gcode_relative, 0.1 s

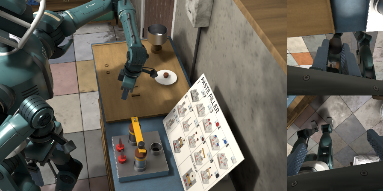R 310 -279 389, 0 0 -100, 0 -100 0, 110. L 346 228 190, -21 -3 -98, 14 -99 0, 23. Base. Camera 695 -754 1227, -19 68 -71, 95 30 3

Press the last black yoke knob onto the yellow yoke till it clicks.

T2 G91 G1 X13.3 Y-18.6 Z7.0 A0.0 B0.0 C0.0 S1.3
